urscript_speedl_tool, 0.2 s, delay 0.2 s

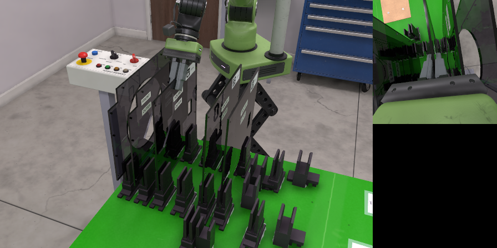R -31 496 914, -21 84 -51, -92 0 39, 9. Camera 832, 0 57 82, 100 0 0

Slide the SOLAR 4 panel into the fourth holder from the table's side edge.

speedl(in_tool([0.030, 0.003, -0.042, 0.00, 0.00, 0.00]), a=5)
rq_move(254)
